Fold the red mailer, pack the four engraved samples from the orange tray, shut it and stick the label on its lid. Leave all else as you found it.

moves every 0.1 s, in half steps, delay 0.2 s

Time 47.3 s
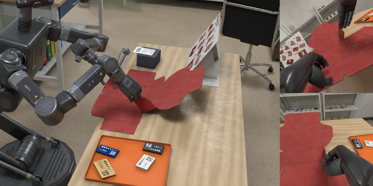C532 R503728603514582555580523444003t515537624i521556626m504556625r488557622l472559609e419719548 L472746658534593483409536518036t515479624i521428625m504427625r487428622l472426610e452731744

R421482441500496503500e423484445 L468506526483510440500t500502500i500499500m500501500e457532561
R437484451 L468512526483512440500e450538557
R465490474 L469518525484512438500e447536555
L473534523485510444500e447536548
R500498503 L481554516486510452500e455530534
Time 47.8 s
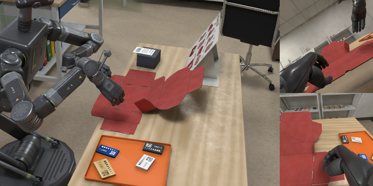C532 R487724590513582556581524446003t515537624i521556625m504556625r488557622l472559609e402716536 L466747663572560467441579516034t515477624i521429625m504428625r487428622l472426610e441739759

L497560508489514467500e470516523
L527538497495518486500e493486522
L555512493499520502500e510460523
L568498493500520510500e516448522
L556498495500516510500e514456518
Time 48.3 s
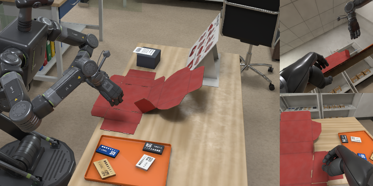C532 R487724590512582556581524446003t515537624i521556625m504556625r488557622l472559609e402716536 L469756663579540453463591516034t515478624i521429625m504428625r487428622l472426610e436739765

L531496498501510506500
hold
hold
hold
hold
